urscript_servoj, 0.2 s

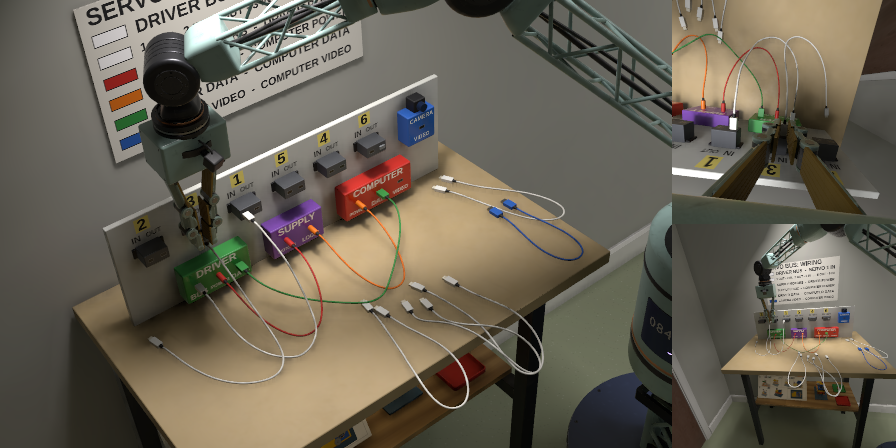R joints 30 44 66 -4 69 61, 841 -496 180, 0 -7 -100, 100 0 0, 14. Torso joints 61. Base. Camera 1313 685 1198, -41 -65 -64, -81 59 -8
servoj([0.5281, 0.7598, 1.1450, -0.0619, 1.2047, 1.0648])
rq_move(235)
set_torso([0.061])
set_base([0.000, 0.000, 0.0000])

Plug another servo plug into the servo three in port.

servoj([0.5284, 0.7592, 1.1461, -0.0643, 1.2005, 1.0663])
rq_move(216)
